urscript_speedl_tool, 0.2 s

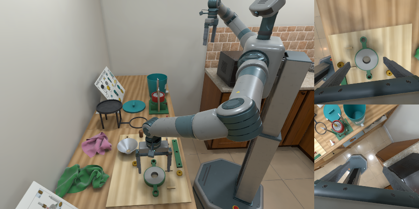R 391 256 1363, 0 100 0, 63 0 78, 128. L -21 696 556, 0 100 0, -100 0 -7, 128. Base. Camera 771, -1 51 86, 100 1 0

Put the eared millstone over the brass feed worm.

speedl(in_tool([0.000, 0.000, 0.000, 0.00, 0.00, 0.00]), a=5) # right
rq_move(0) # right
speedl(in_tool([0.000, -0.004, 0.006, 0.01, 0.00, -0.04]), a=5) # left
rq_move(0) # left
set_base([0.000, 0.000, 0.00])
